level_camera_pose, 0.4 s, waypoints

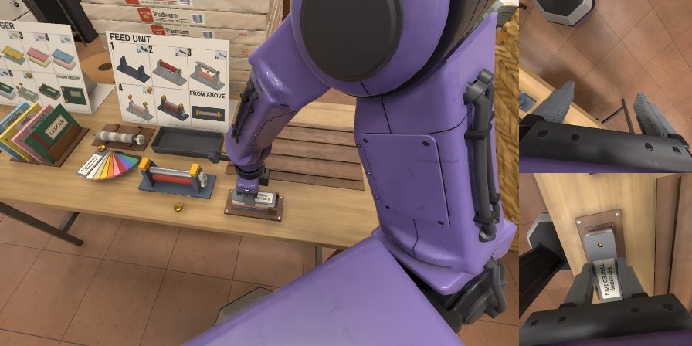R -23 549 299, 0 100 0, 15 0 99, 39. L -516 364 26, 0 100 0, -89 0 -45, 94. Base. Head -27 56. Camera 617, 0 83 56, 100 0 0
R494637325500600500515500599039 L371591257500600500411500455094 B500500500 E500500

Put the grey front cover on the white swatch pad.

R495639325500600500515500599034
